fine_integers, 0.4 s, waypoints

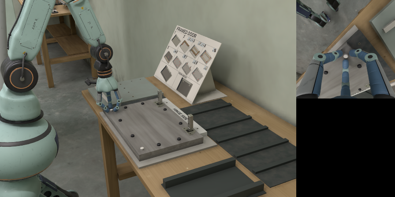R 302 13 34, 5 -1 -100, 97 26 4, 22, tips 0 -17 146, 16 9 146, -18 10 146. Base. Camera -71 -1340 699, 34 84 -41, 92 -40 -5
30177,1327,3374,18883,24537,319,2160,0,-1718,14574,1631,943,14626,-1774,1003,14640,0,0,0

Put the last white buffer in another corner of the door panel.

30169,1327,3596,18880,24534,322,2514,0,-2267,14667,1731,943,14626,-1631,957,14636,0,-7,-1
